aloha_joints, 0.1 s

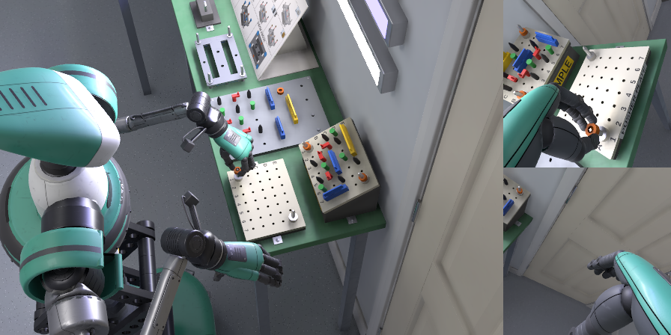R joints 101 84 -71 144 -99 87 -120, 350 -225 340, 0 0 -100, 100 0 0, 96, tips 15 -12 123, 21 106 124, 4 106 125, -13 107 122, -28 104 102. L joints -12 22 4 128 37 -79 -20, 370 210 56, -1 0 -100, -83 55 1, 11, tips 15 -33 124, 24 -60 125, 6 -58 125, -10 -42 56, -22 -42 51. Torso joints 333. Base. Camera 336 -831 1652, 4 55 -84, 99 -14 -4
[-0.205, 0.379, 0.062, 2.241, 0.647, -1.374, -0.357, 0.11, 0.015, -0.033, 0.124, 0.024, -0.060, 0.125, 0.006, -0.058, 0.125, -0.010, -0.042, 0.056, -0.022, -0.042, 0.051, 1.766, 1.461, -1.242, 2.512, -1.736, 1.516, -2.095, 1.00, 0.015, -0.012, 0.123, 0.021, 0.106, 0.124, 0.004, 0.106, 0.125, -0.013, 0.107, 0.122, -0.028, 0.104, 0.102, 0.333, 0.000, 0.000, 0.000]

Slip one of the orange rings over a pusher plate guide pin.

[-0.223, 0.374, 0.052, 2.210, 0.638, -1.329, -0.378, 0.00, 0.015, -0.045, 0.121, 0.023, -0.054, 0.123, 0.006, -0.052, 0.123, -0.010, -0.043, 0.056, -0.022, -0.042, 0.051, 1.766, 1.461, -1.243, 2.512, -1.736, 1.516, -2.095, 1.00, 0.015, -0.012, 0.123, 0.021, 0.106, 0.124, 0.004, 0.106, 0.125, -0.013, 0.107, 0.122, -0.028, 0.104, 0.102, 0.333, 0.000, 0.000, 0.000]
